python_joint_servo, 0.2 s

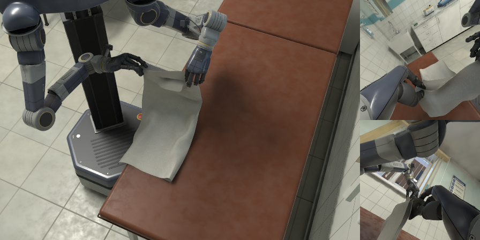R joints 16 30 -139 113 92 78 -85, 189 157 926, 61 71 -36, 25 26 93, 0, tips 21 56 119, 21 73 125, 4 43 124, -12 53 121, -28 103 103. L joints 95 51 -55 118 95 -102 -24, 322 302 955, -4 -16 -99, -74 67 -8, 3, tips 12 -38 122, 21 -49 125, 4 -63 123, -13 -49 122, -27 -49 109. Torso joints 511. Camera 1214 -85 2073, -53 21 -82, 36 93 0
right.servo_j([0.286, 0.516, -2.430, 1.970, 1.614, 1.366, -1.489])
right.gripper.move(0.000)
right.move_thumb(0.021, 0.056, 0.119)
right.move_index(0.021, 0.073, 0.125)
right.move_middle(0.004, 0.043, 0.124)
right.move_ring(-0.012, 0.053, 0.121)
right.move_little(-0.028, 0.103, 0.103)
left.servo_j([1.658, 0.892, -0.959, 2.061, 1.662, -1.788, -0.422])
left.gripper.move(0.003)
left.move_thumb(0.012, -0.038, 0.122)
left.move_index(0.021, -0.049, 0.125)
left.move_middle(0.004, -0.063, 0.123)
left.move_ring(-0.013, -0.049, 0.122)
left.move_little(-0.027, -0.049, 0.109)
torso.move(0.511)

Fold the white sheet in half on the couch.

right.servo_j([0.330, 0.549, -2.469, 1.939, 1.665, 1.406, -1.402])
right.move_thumb(0.017, 0.057, 0.119)
right.move_index(0.021, 0.070, 0.124)
right.move_middle(0.004, 0.042, 0.123)
left.servo_j([1.590, 0.853, -1.049, 2.042, 1.531, -1.720, -0.429])
left.gripper.move(0.000)
left.move_thumb(0.018, -0.063, 0.111)
left.move_index(0.019, -0.029, 0.115)
left.move_middle(0.005, -0.060, 0.122)
left.move_ring(-0.013, -0.048, 0.122)
left.move_little(-0.028, -0.050, 0.109)
torso.move(0.510)
